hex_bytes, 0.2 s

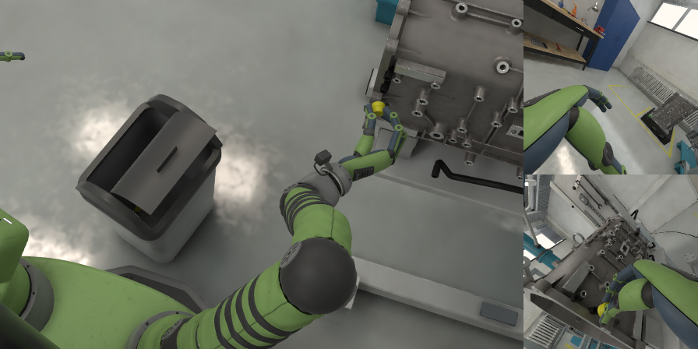R 226 1439 688, 20 21 96, 98 0 -20, 18, tips 14 23 147, 23 56 144, 6 56 144. L -557 1552 922, 62 47 63, 72 -2 -69, 118, tips 15 27 141, 23 -110 144, 6 -110 144. Camera 2358, 0 93 36, 100 0 0

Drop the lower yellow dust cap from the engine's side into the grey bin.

7FC7EB7FD81A7ED7F2F94800800800800800800800800800800800801800800800000800800800800800800800800800
